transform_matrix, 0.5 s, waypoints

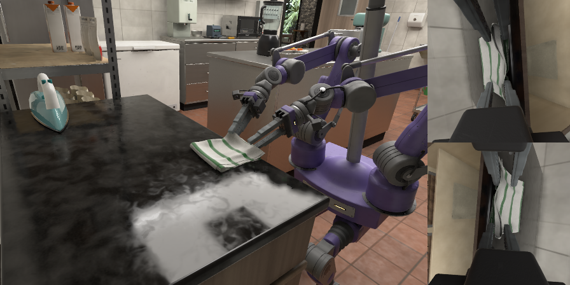R 416 -119 828, 79 26 -55, 57 0 82, 18. L 421 -27 829, 87 -17 -46, -47 0 -88, 20. Camera 918 451 1140, -55 -73 -42, -81 58 4
right matrix: -0.214 0.570 0.793 0.416 0.965 -0.001 0.262 -0.119 0.150 0.822 -0.550 0.828; gripper: 0.018
left matrix: -0.154 -0.471 0.869 0.421 -0.985 0.003 -0.174 -0.027 0.079 -0.882 -0.464 0.829; gripper: 0.020

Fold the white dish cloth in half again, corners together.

right matrix: -0.215 0.570 0.793 0.413 0.965 -0.001 0.262 -0.119 0.150 0.822 -0.550 0.824; gripper: 0.009
left matrix: -0.154 -0.470 0.869 0.419 -0.985 0.003 -0.173 -0.027 0.079 -0.883 -0.464 0.824; gripper: 0.010
